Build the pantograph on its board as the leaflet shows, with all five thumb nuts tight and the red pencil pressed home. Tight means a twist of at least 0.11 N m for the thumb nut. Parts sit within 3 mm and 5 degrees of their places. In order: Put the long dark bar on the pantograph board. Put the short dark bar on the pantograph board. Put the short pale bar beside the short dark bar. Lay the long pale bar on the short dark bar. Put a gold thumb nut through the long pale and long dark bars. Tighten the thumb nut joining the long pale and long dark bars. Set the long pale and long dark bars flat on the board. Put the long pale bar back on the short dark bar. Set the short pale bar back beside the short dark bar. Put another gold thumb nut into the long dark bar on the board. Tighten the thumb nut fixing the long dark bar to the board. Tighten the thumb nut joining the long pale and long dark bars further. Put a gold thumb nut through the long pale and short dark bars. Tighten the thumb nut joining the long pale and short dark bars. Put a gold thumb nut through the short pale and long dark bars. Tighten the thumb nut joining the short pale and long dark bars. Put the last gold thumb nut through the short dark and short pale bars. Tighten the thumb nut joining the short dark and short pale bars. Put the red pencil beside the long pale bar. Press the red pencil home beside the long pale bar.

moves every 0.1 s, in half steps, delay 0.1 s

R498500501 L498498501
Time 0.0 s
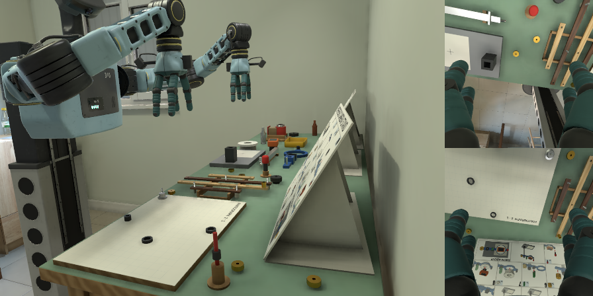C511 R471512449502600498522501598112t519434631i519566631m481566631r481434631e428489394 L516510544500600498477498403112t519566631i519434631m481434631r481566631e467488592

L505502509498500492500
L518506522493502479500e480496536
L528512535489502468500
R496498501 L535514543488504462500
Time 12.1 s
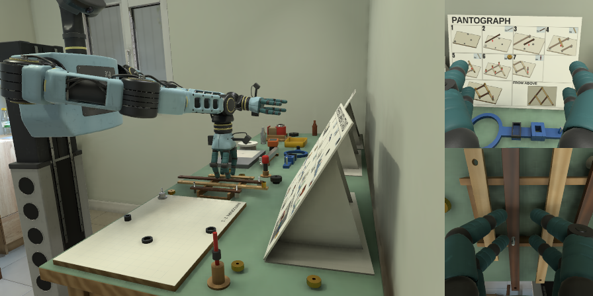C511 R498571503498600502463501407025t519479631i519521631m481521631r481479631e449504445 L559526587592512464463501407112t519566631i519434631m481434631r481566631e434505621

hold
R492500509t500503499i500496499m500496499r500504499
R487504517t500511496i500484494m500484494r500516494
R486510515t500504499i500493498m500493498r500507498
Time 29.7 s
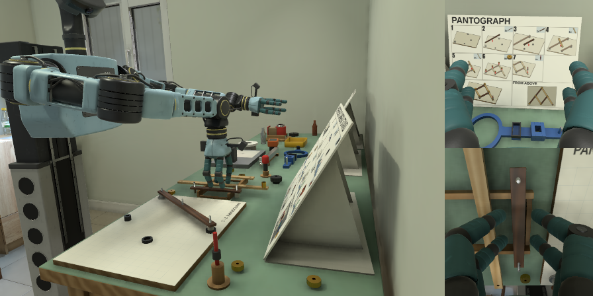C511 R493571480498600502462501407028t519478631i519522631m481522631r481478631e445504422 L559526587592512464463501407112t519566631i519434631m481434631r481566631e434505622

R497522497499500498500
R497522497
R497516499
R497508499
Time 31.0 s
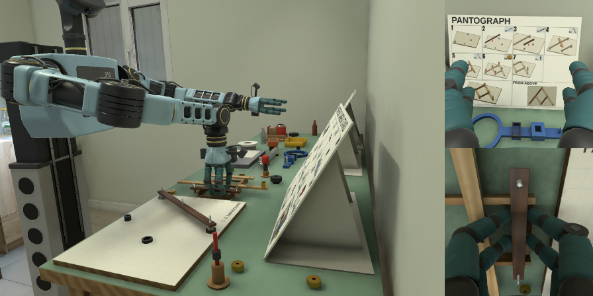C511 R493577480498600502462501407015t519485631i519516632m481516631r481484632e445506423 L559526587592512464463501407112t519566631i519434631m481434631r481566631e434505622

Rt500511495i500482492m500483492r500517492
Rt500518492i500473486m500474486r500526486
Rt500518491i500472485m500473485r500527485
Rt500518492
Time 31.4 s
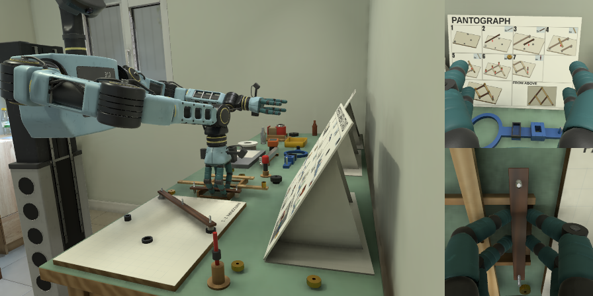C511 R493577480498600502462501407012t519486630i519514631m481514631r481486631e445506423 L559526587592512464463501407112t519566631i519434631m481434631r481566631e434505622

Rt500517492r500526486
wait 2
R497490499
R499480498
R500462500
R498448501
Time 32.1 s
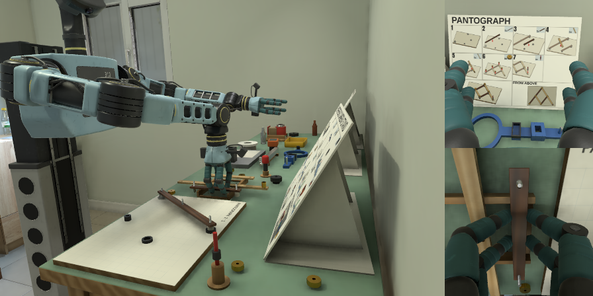C511 R493576480498600502462501407012t519486630i519514631m481514631r481486630e445506423 L559526587592512464463501407112t519566631i519434631m481434631r481566631e434505622

R497438499
R499438498
R499454498
hold
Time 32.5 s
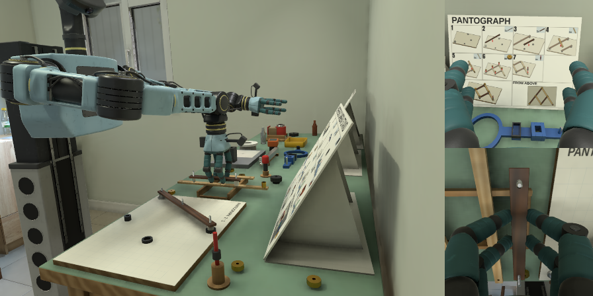C511 R493566480499600502462502407012t519486630i519514631m481514631r481486630e445502421 L559526587592512464463501407112t519566631i519434631m481434631r481566631e434505622

hold
hold
R497498499
hold
R486496483500504500500
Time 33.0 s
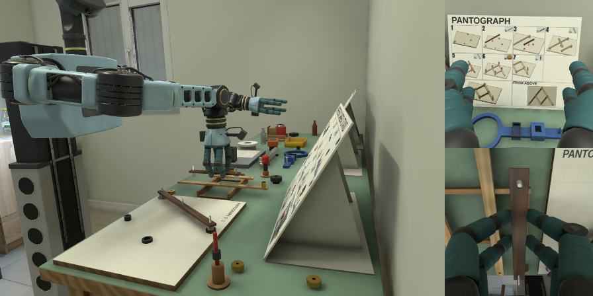C511 R493563480498600502462501407012t519486630i519514631m481514631r481486630e446500421 L559526587592512464463501407112t519566631i519434631m481434631r481566631e434505622

R465494457500512500500
R446492431500518500500
R433492417500522500500
R432494413501524502500
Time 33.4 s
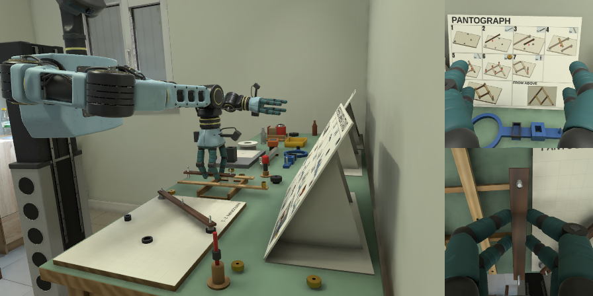C511 R489563475499600502458501409012t519486630i519514631m481514631r481486630e443500415 L559526587592512464463501407112t519566631i519434631m481434631r481566631e434505622

R433494417501524502500
R435494418501524502500
R435492416501524502500
R434496414499524503500e427488431
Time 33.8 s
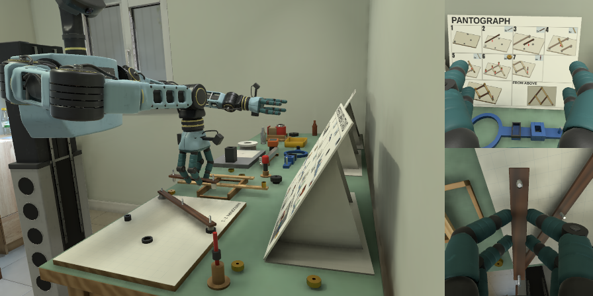C511 R477562459500600503444502417012t519486630i519514631m481514631r481486630e433499400 L559526587592512464463501407112t519566631i519434631m481434631r481566631e434505622

R433502417499524503500
R432510421499524503500
R433514423501524502500
R433514423501524502500
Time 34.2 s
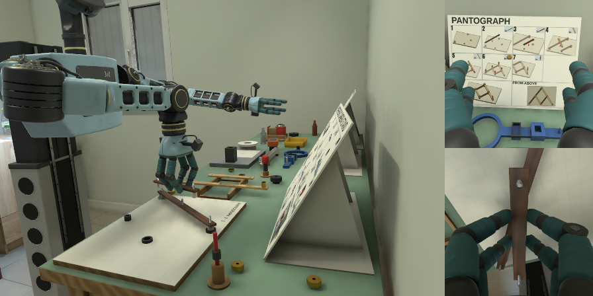C511 R467562446500600503433502426012t519486630i519514631m481514631r481486630e420498388 L559526587592512464463501407112t519566631i519434631m481434631r481566631e434505621

R434512421499524503500
R434512421499524503500
R436510420499524503500
R443514430499520503500
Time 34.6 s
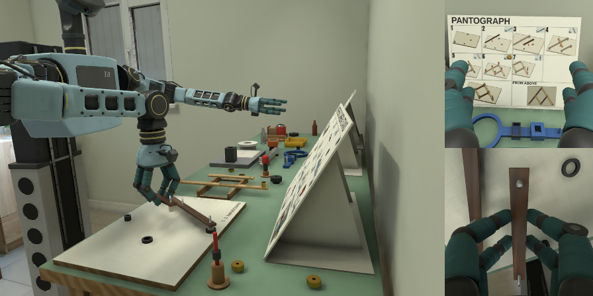C511 R456564432500600503423502436012t519486630i519514631m481514631r481486630e405497380 L559526587592512464463501407112t519566631i519434631m481434631r481566631e434505621

R455520447499516503500t500516493m500473485
R467526462497512503500
R474528471497510503500
R480524477497508503500
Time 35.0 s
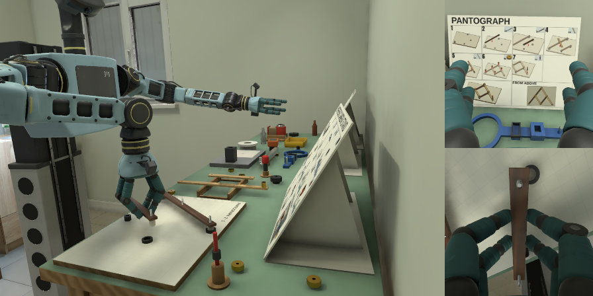C511 R449568423499600502418500443012t519486630i519514631m481514631r481486630e392496377 L559526587592512464463501407112t519566631i519434631m481434631r481566631e434505621

R487516485
hold
hold
hold
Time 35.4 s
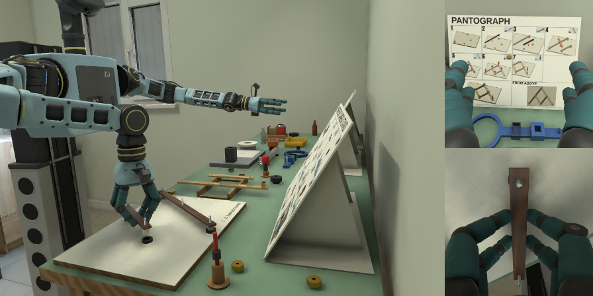C511 R447570421498600502416499446012t519486630i519514631m481514631r481486630e390497377 L559526587592512464463501407112t519566631i519434631m481434631r481566631e434505621

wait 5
R499502503
R499504504
hold
R497504503
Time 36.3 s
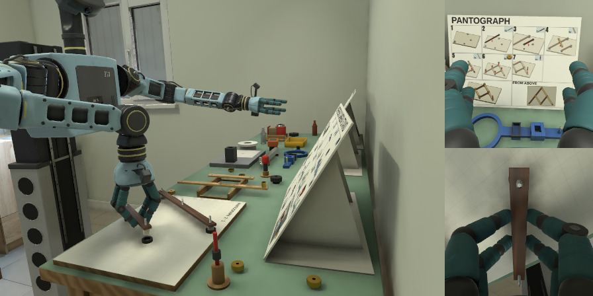C511 R447571421498600501416499446012t519486630i519514631m481514631r481486630e390497377 L559526587592512464463501407112t519566631i519434631m481434631r481566631e434505621

hold
hold
R498500501
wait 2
R500502500
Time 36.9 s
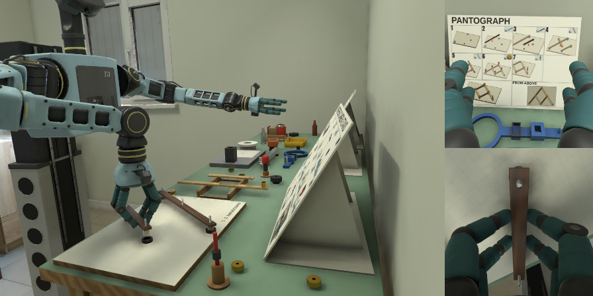C511 R447571422498600501416499446012t519486630i519514631m481514631r481486630e390497377 L559526587592512464463501407112t519566631i519434631m481434631r481566631e434505621

R498504501
R498504501
R498504501
R499504498
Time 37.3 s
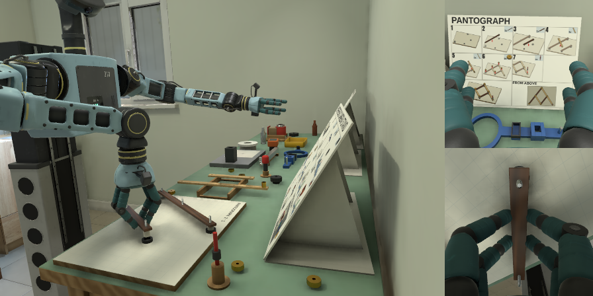C511 R447572422498600501416499446012t519486630i519514631m481514631r481486630e391497377 L559526587592512464463501407112t519566631i519434631m481434631r481566631e434505621

R499506498
hold
hold
hold
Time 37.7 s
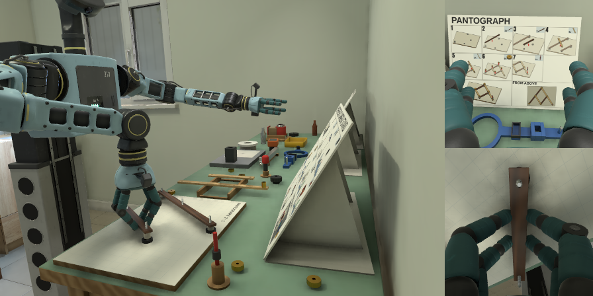C511 R447573422498600502416499445012t519486630i519514631m481514631r481486630e391498377 L559526587592512464463501407112t519566631i519434631m481434631r481566631e434505621

hold
R497498499
hold
hold
R497500499
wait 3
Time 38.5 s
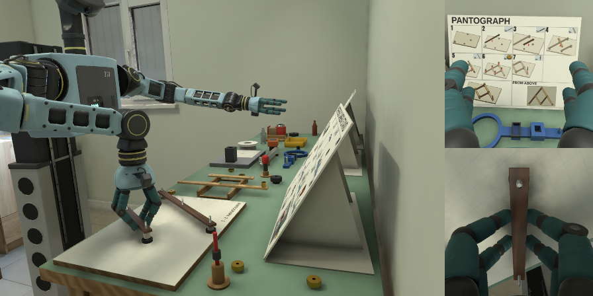C511 R447573422498600501416499446012t519486630i519514631m481514631r481486630e391498377 L559526587592512464463501407112t519566631i519434631m481434631r481566631e434505621

R497500499
R497502499t500515494
R497504499
R497506499
R496506499
R496506501
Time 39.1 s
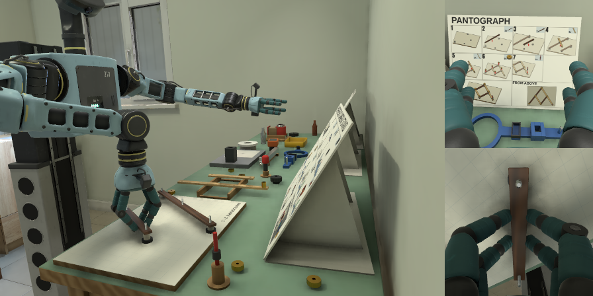C511 R447574421498600501416499446012t519486630i519514631m481514630r481486630e391498377 L559526587592512464463501407112t519566631i519434631m481434631r481566631e434505621

R496506501
R498506501
hold
hold
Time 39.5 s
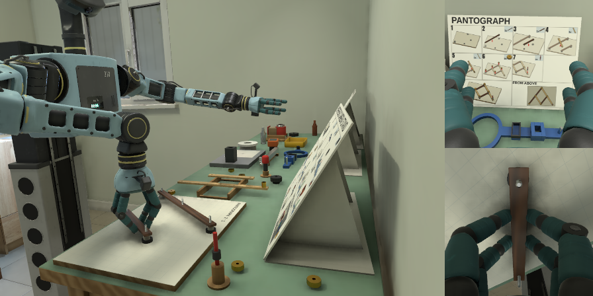C511 R447575422498600501416499446012t519486630i519514631m481514630r481486630e391498377 L559526587592512464463501407112t519566631i519434631m481434631r481566631e434505621

hold
R497502499
R497504499
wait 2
R499502498t500512495i500478489m500479489r500521490
Rt500504499i500492497m500492497r500507497
R499500498t500499500i500501500m500501500r500499500
Rt500497500i500503500m500503500r500497500
Rt500495500i500505500m500505500r500495500
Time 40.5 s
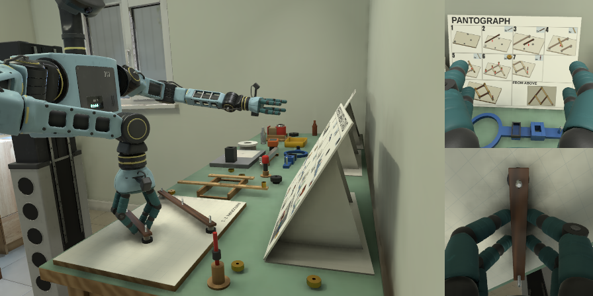C511 R447575422498600501416499446014t519485630i519515631m481515631r481485631e391498377 L559526587592512464463501407112t519566631i519434631m481434631r481566631e434505621

Rt500494500i500506500m500506500r500494500
R498500501
hold
R498486501i500501500
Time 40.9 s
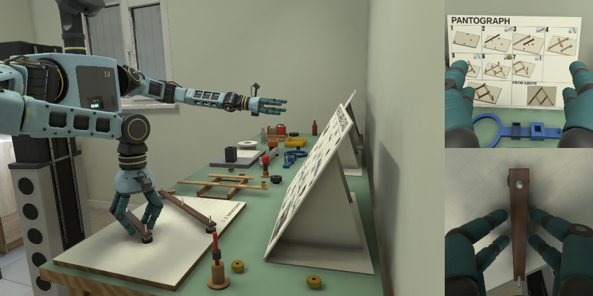C511 R447575421498600501416499446026t519479630i519521631m481521631r481479631e391498377 L559526587592512464463501407112t519566631i519434631m481434631r481566631e434505621

R497462499
R496440499
R496430499
R496442499
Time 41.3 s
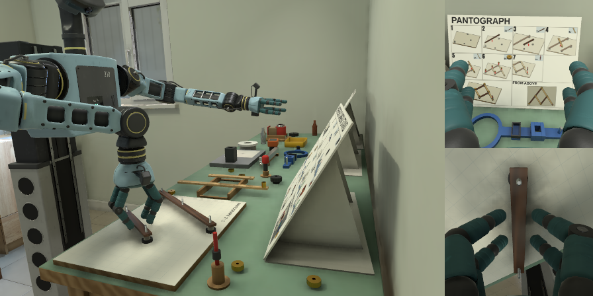C511 R447570421498600501416499446028t519478630i519522631m481522631r481478631e390497377 L559526587592512464463501407112t519566631i519434631m481434631r481566631e434505621

R497464499
hold
hold
hold
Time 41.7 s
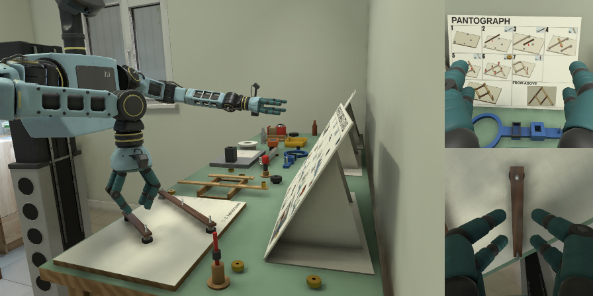C511 R447563421498600501416499446028t519478630i519522631m481522631r481478631e388495377 L559526587592512464463501407112t519566631i519434631m481434631r481566631e434505621

R521496533500494500500e546500504
R546494569500488500500
R568492598500482500500
R573492609502480499500
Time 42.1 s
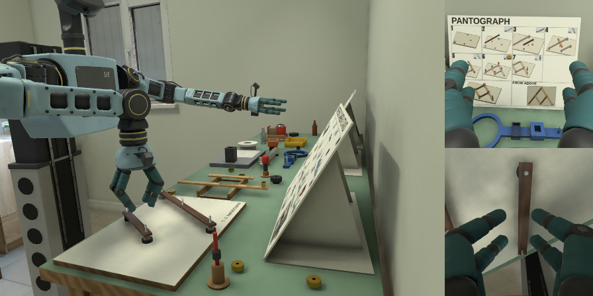C511 R449562426498600501418499443028t519478630i519522631m481522631r481478631e394495377 L559526586592512464463501407112t519566631i519434631m481434631r481566631e434505621

R571492609501478497500
R569492608501478497500
R566492607501480497500
R568490606503480497500
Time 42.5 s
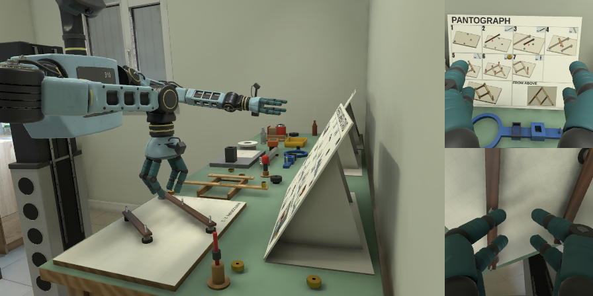C511 R462561444497600501425498434028t519478630i519522631m481522631r481478631e416497386 L559526587592512464463501407112t519566631i519434631m481434631r481566631e434505622

R568490606503480497500
R568490604503478497500
R568492604501478497500
R568492606501480497500
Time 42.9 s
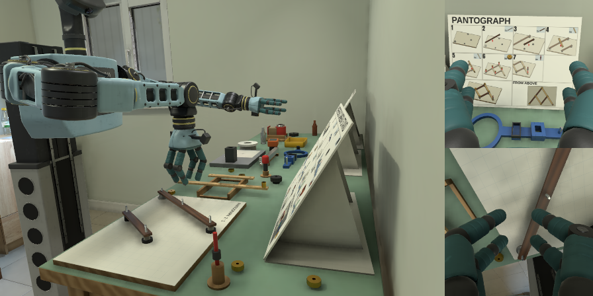C511 R473560462497600501434499425028t519478630i519522631m481522631r481478631e433499399 L559526587592512464463501407112t519566631i519434631m481434631r481566631e434505622

R568494606501480497500
R566494607503480497500
R566496605503478497500
R568496604503480497500
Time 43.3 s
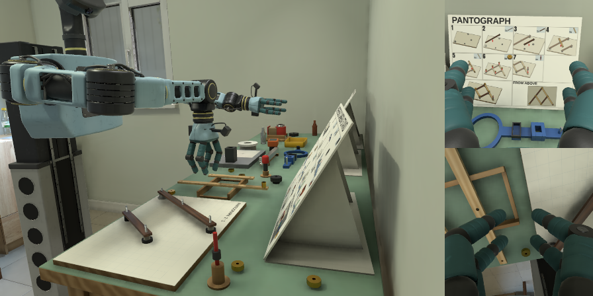C511 R483559478497600501442499419028t519478630i519522631m481522631r481478631e444499417 L559526587592512464463501407112t519566631i519434631m481434631r481566631e434505622

R568494606503480495500
R568492606503480495500
R570490603503480495500
R568490598503480495500
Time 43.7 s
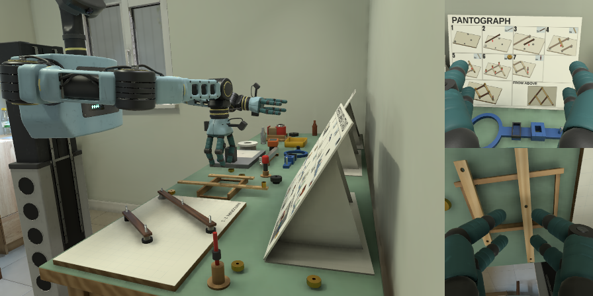C511 R496558498497600502453500412028t519478630i519522631m481522631r481478631e450498439 L559526587592512464463501407112t519566631i519434631m481434631r481566631e434505622

R550492574501486496500
R526494542501492496500
R508498512
hold
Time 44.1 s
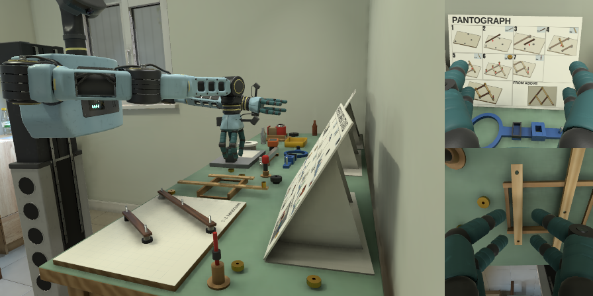C511 R505557512497600502462500408028t519478630i519522631m481522631r481478631e448496464 L559526587592512464463501407112t519566631i519434631m481434631r481566631e434505622

hold
hold
hold
hold
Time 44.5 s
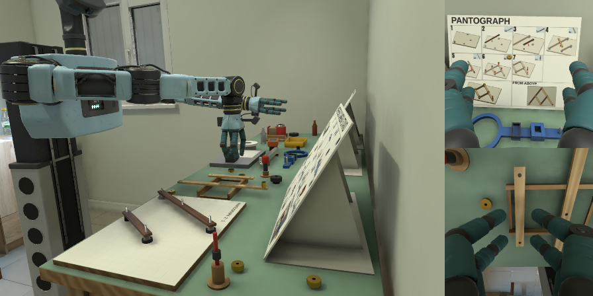C511 R506557512498600502462501408028t519478630i519522631m481522631r481478631e447497464 L559526586592512464463501407112t519566631i519434631m481434631r481566631e434505622

R495498497
R494498496
hold
hold
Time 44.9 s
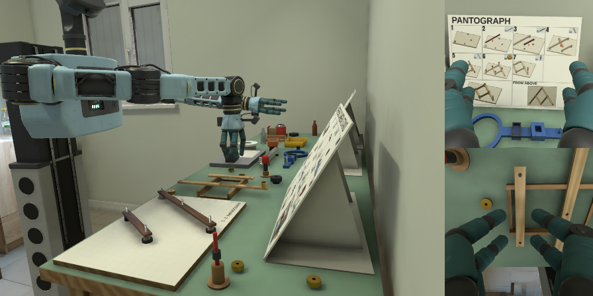C511 R506557512498600502462501408028t519478630i519522631m481522631r481478631e448497464 L559526587592512464463501407112t519566631i519434631m481434631r481566631e434505622

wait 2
R495504497 L495504497
R495520497e498518507 L495520497e501522497
R495538497e498534507 L495538497e501540497
R497554499e497550509 L496554499e501554497
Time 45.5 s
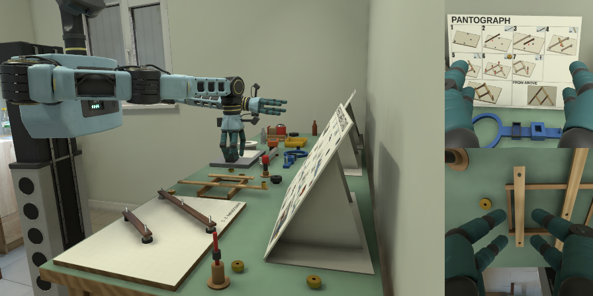C511 R506558512498600502462501408028t519478630i519522631m481522631r481478631e448497463 L559527587592512464463501407112t519566631i519434631m481434631r481566631e434506621

R497556499e499556509 L497556499e501558497
R497550499e498554507 L497550497e502554499
R495532497e499542503 L495532497e503540501
L495514497
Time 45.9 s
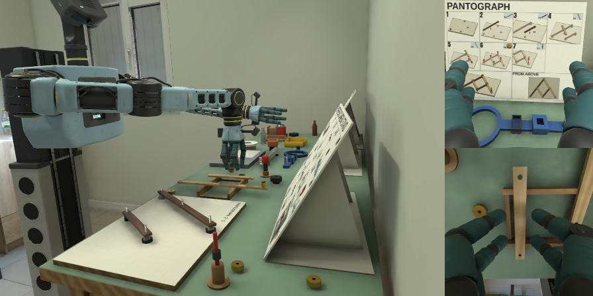C511 R506567512498600502462501408028t519478630i519522631m481522631r481478631e447506464 L559537587592512464463501407112t519566631i519434631m481434631r481566631e434515621

hold
hold
hold
hold
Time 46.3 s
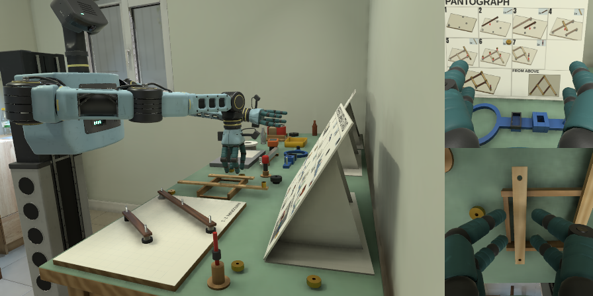C511 R506569512498600502462501408028t519478630i519522631m481522631r481478631e448509463 L559539587592512464463501407112t519566631i519434631m481434631r481566631e434518621

R495510497
R495520497
R494528496
R494528496
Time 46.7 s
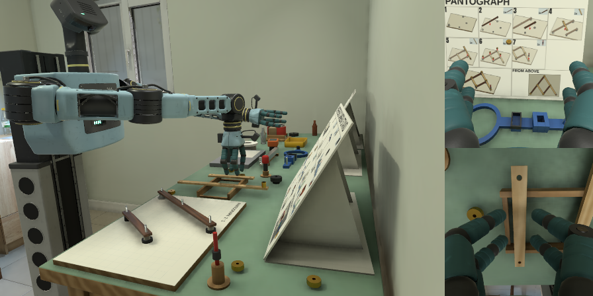C511 R505571512498600502462501408028t519478630i519522631m481522631r481478631e448509463 L559539587592512464463501407112t519566631i519434631m481434631r481566631e434518621

R494526496
R495524497
hold
hold
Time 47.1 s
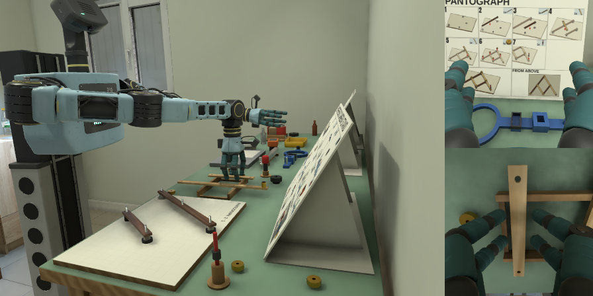C511 R505576512498600502462501408028t519478630i519522631m481522631r481478631e447512463 L559539587592512464463501407112t519566631i519434631m481434631r481566631e434518621

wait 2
Rt500503500i500495500m500496500r500504500
hold
Rt500503500i500495500m500496500r500504500
Rt500503500i500495500m500496500r500504500
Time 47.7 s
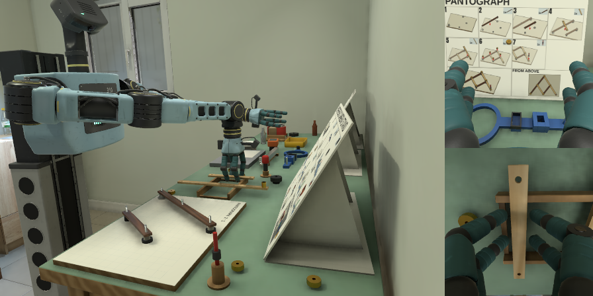C511 R505577512498600502462501408023t519480630i519519631m481520631r481480631e447512464 L559539587592512464463501407112t519566631i519434631m481434631r481566631e434518621

Rt500503500i500495500m500496500r500504500
Rt500503500i500495500m500496500r500504500
Rt500499501i500499500m500496500r500504500
Rt500502499i500494497m500495498r500505498
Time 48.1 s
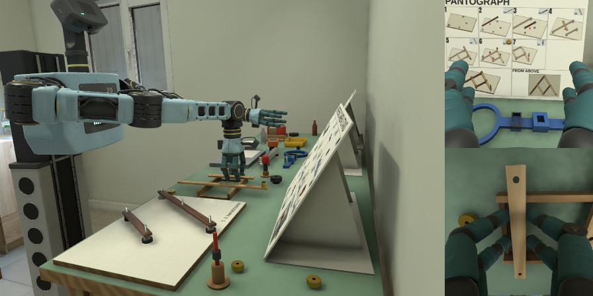C511 R505577512498600502462501408016t519483631i519515632m481516631r481484631e447512464 L559539587592512464463501407112t519566631i519434631m481434631r481566631e434518621

R495500497t500510496i500483492m500485493r500516493
Rt500517493i500474487m500475488r500525487
Rt500518492i500474486m500474486r500527485
Rr500526486
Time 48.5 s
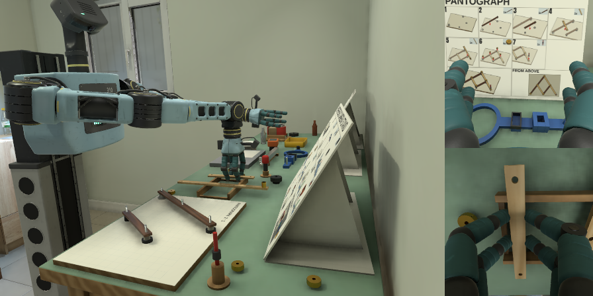C511 R505577512498600502462501408012t519484630i519512630m481514630r481485630e447512463 L559539587592512464463501407112t519566631i519434631m481434631r481566631e434518621

Rr500526486
Rt500516493
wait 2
R497490497
R497480497
R493462492
R488450489
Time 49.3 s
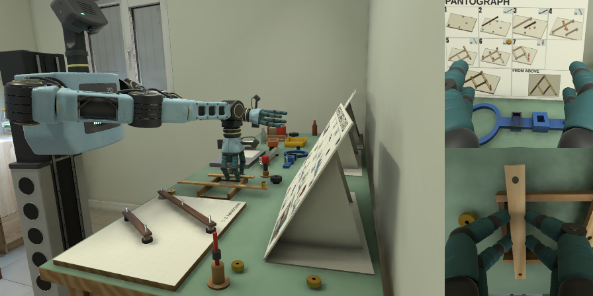C511 R505576512498600502462501408012t519485630i519513630m481514630r481486630e447512463 L559539587592512464463501407112t519566631i519434631m481434631r481566631e434518621

R487438485
R486436488
R489452491
R492474494
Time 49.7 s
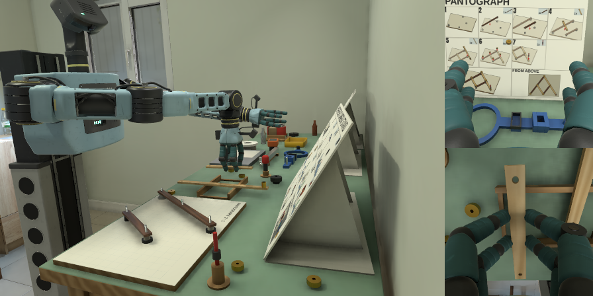C511 R504566510499600502462502408012t519485630i519513630m481514630r481486630e449508457 L559539587592512464463501407112t519566631i519434631m481434631r481566631e434518621

hold
hold
hold
R475498468500490500500
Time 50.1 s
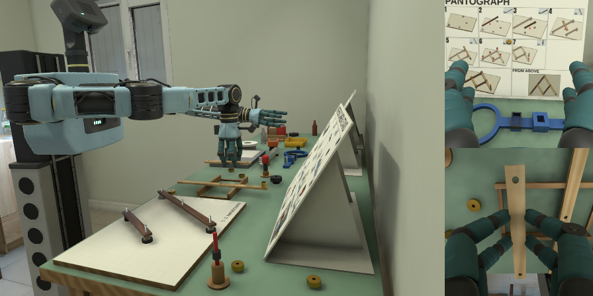C511 R503563510498600502462501408012t519485630i519513630m481514630r481486630e449506456 L559539587592512464463501407112t519566631i519434631m481434631r481566631e434518621

R453496440500482500500
R435498412500474500500
R429500405501472502500
R426500402501472502500
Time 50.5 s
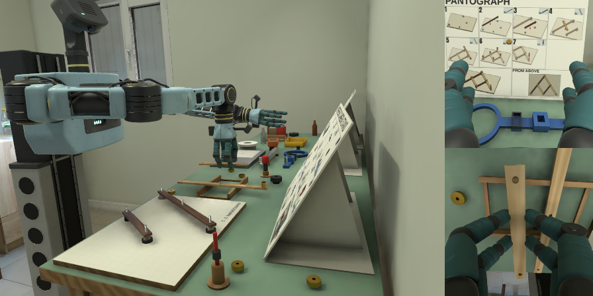C511 R498563502499600502469502405012t519485630i519513630m481514630r481486630e450507442 L559539587592512464463501407112t519566631i519434631m481434631r481566631e434518621

R424500403499472504500
R424498403499472504500
R425500405499472504500
R427500404499472503500
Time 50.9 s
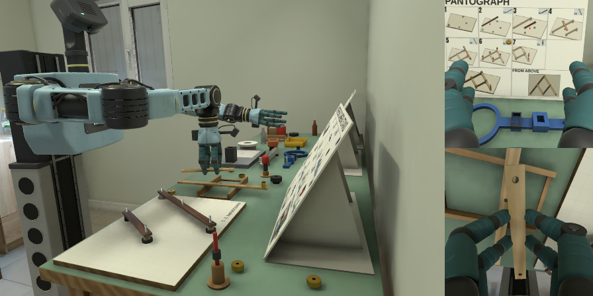C511 R486563486498600502485502401012t519485630i519513630m481514630r481486630e446507421 L559539587592512464463501407112t519566631i519434631m481434631r481566631e434518621

R427500404499472503500
R426500402499470503500
R426500402499470503500
R426500402499472503500
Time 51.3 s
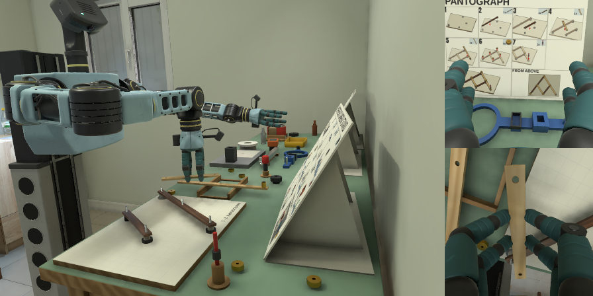C511 R476563472498600501500501400012t519485630i519513630m481514630r481486630e437507404 L559539587592512464463501407112t519566631i519434631m481434631r481566631e434518621

R432500409499474503500
R451500434499482503500
R472500465
hold
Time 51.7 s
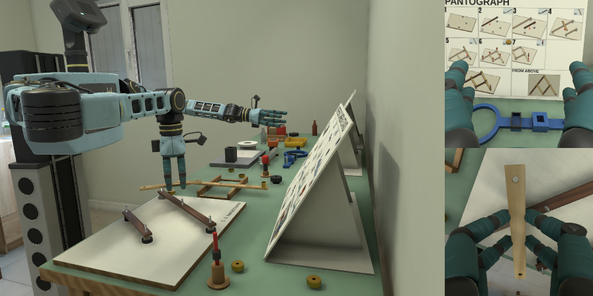C511 R464563454498600501517501401012t519485630i519513630m481514630r481486630e424507391 L559539587592512464463501407112t519566631i519434631m481434631r481566631e434518621

R497500497501498502500
hold
hold
hold
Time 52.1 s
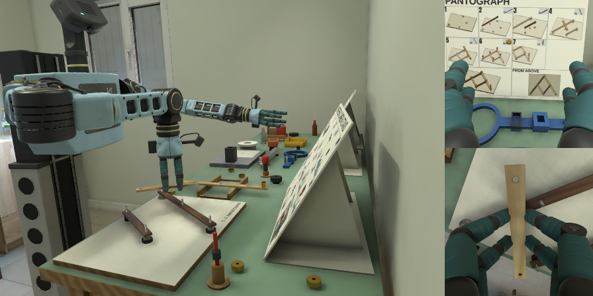C511 R463563453497600501519501402012t519485630i519513630m481514630r481486630e422507390 L559539587592512464463501407112t519566631i519434631m481434631r481566631e434518621

R484504482
R472510465
R461516452
R459518450
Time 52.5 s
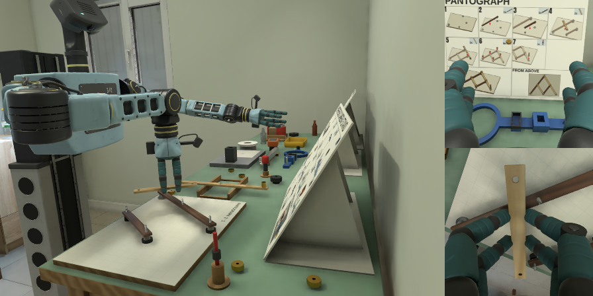C511 R462564451497600501519501402012t519485630i519513630m481514630r481486630e420507388 L559539587592512464463501407112t519566631i519434631m481434631r481566631e434518621

R469516462
R482514476498500501500
R492512488
R496510493
